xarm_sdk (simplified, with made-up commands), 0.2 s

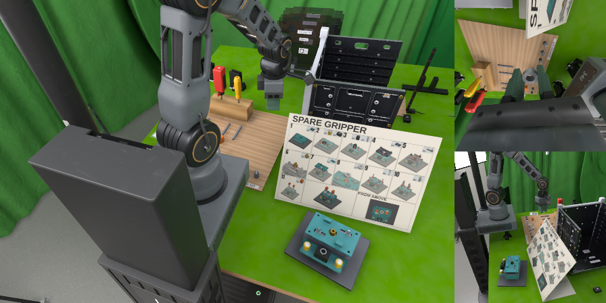R 368 -121 299, 1 -1 -100, -96 -27 -1, 26. Base. Camera -363 -300 851, 63 31 -71, 37 -93 -7
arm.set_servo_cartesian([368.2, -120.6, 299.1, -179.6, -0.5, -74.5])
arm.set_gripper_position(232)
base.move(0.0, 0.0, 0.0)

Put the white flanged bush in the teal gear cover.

arm.set_servo_cartesian([336.0, -159.5, 316.3, -180.0, -0.3, -61.9])
arm.set_gripper_position(0)
